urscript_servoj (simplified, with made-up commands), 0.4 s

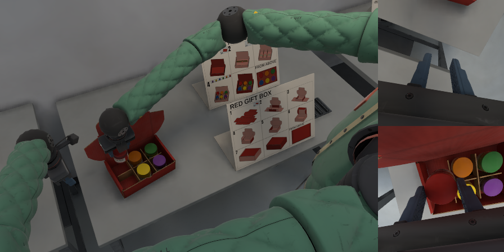R joints 74 2 -102 80 -116 78 -78, 749 235 172, 18 -7 -98, -31 -95 1, 52. L joints 90 58 -116 94 96 -61 -76, 774 424 217, -4 -13 -99, -95 31 0, 32. Torso joints 924. Base. Camera 227 562 1076, 34 -50 -80, -80 -60 4
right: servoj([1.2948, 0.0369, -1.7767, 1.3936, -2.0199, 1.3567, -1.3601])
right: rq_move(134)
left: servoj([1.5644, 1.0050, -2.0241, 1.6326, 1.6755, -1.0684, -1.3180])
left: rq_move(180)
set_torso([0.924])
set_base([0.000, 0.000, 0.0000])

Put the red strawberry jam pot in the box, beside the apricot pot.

right: servoj([1.2523, -0.0015, -1.8008, 1.3011, -2.0461, 1.3032, -1.3848])
right: rq_move(157)
left: servoj([1.5652, 1.0044, -2.0244, 1.6346, 1.6741, -1.0687, -1.3153])
set_base([0.000, 0.000, 0.0002])
